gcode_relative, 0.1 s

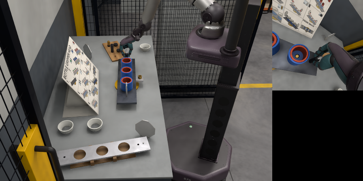R 548 -17 117, 0 0 -100, 98 19 0, 11, tips 16 31 125, 24 58 126, 7 56 125, -10 43 56, -22 42 51. Base. Camera -37 1345 1033, 27 -72 -63, -93 -36 0

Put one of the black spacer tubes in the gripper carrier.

G91 G1 X0.0 Y0.0 Z-2.2 A0.0 B0.0 C0.0 S0.0
